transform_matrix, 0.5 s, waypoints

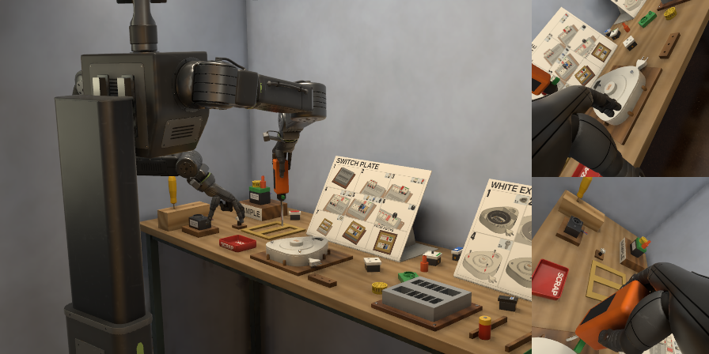R 618 49 266, 0 0 -100, 59 81 0, 36, tips 13 15 104, 17 64 105, 3 64 105, -11 63 102, -23 59 92. L 403 91 152, 0 0 -100, -77 64 0, 81, tips 13 11 103, 20 -89 104, 5 -90 105, -8 -34 55, -18 -33 50. Base. Camera -1014 -1244 669, 76 63 -20, 63 -77 -3
right matrix: -0.808 0.589 -0.004 0.618 0.589 0.808 -0.001 0.049 0.003 -0.003 -1.000 0.266; gripper: 0.036; thumb: 0.013 0.015 0.104; index: 0.017 0.064 0.105; middle: 0.003 0.064 0.105; ring: -0.011 0.063 0.102; little: -0.023 0.059 0.092
left matrix: -0.639 -0.769 -0.001 0.403 -0.769 0.639 0.000 0.091 0.001 0.001 -1.000 0.152; gripper: 0.081; thumb: 0.013 0.011 0.103; index: 0.020 -0.089 0.104; middle: 0.005 -0.090 0.105; ring: -0.008 -0.034 0.055; little: -0.018 -0.033 0.050
base: 0.000 0.000 0.000

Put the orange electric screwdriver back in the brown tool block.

right matrix: -0.815 0.580 -0.005 0.610 0.580 0.815 -0.002 0.064 0.003 -0.004 -1.000 0.269; gripper: 0.021; thumb: 0.014 0.049 0.092; index: 0.017 0.043 0.100; middle: 0.003 0.055 0.103; ring: -0.011 0.059 0.101
left matrix: -0.639 -0.769 -0.002 0.403 -0.769 0.639 0.000 0.091 0.001 0.001 -1.000 0.152; thumb: 0.013 0.010 0.103; ring: -0.008 -0.033 0.055; little: -0.017 -0.033 0.050
